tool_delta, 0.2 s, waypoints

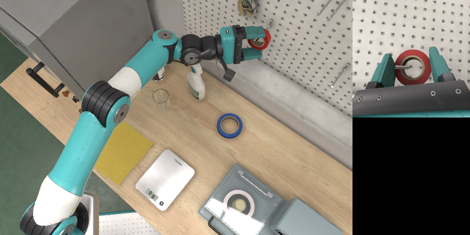R 167 714 479, 100 0 7, 2 96 -30, 59. Camera 2162, -8 93 35, 100 9 0

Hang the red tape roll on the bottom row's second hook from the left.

R498503501500500500490
